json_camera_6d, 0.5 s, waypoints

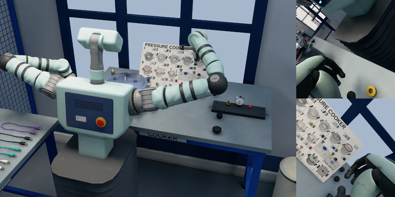R 252 -181 1793, 1 85 52, 30 -50 81, 9, tips 14 24 91, 15 55 92, 6 36 62. L -392 6 1933, 1 85 53, -86 -26 44, 20, tips 14 -17 90, 14 -62 92, 5 -36 63. Base. Camera 1924, -1 -85 -52
{"right": {"position": [0.252, -0.181, 1.793], "rotation": [-0.955, -0.146, 0.260, 0.298, -0.500, 0.813], "gripper": 0.009, "thumb": [0.014, 0.024, 0.091], "index": [0.015, 0.055, 0.092], "middle": [0.006, 0.036, 0.062]}, "left": {"position": [-0.392, 0.006, 1.933], "rotation": [-0.517, 0.457, -0.724, -0.856, -0.263, 0.445], "gripper": 0.020, "thumb": [0.014, -0.017, 0.090], "index": [0.014, -0.062, 0.092], "middle": [0.005, -0.036, 0.063]}, "base": [0.000, 0.000, 0.000]}

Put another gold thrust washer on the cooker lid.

{"right": {"position": [0.253, -0.181, 1.792], "rotation": [-0.956, -0.149, 0.252, 0.293, -0.502, 0.814], "gripper": 0.009, "thumb": [0.014, 0.024, 0.091], "index": [0.014, 0.056, 0.092], "middle": [0.006, 0.036, 0.062]}, "left": {"position": [-0.403, 0.023, 1.933], "rotation": [-0.602, 0.424, -0.677, -0.798, -0.308, 0.518], "gripper": 0.020, "thumb": [0.014, -0.018, 0.091], "index": [0.014, -0.062, 0.092], "middle": [0.005, -0.036, 0.064]}, "base": [0.000, 0.001, 0.000]}
